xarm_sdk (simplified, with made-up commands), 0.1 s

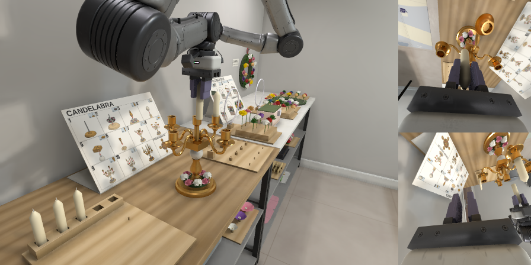R 222 -255 390, 28 49 -82, -86 50 0, 15. L 134 91 345, 2 0 -100, 95 -32 2, 20. Base. Camera 0 749 473, 19 -92 -34, -98 -21 2
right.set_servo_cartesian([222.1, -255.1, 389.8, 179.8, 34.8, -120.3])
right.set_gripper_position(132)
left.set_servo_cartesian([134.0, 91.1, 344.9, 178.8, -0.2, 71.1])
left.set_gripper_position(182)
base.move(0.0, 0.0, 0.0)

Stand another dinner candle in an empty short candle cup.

right.set_servo_cartesian([222.2, -255.0, 389.8, 179.8, 34.8, -120.3])
left.set_servo_cartesian([91.6, 84.8, 344.9, 178.8, 0.2, 71.1])
left.set_gripper_position(138)
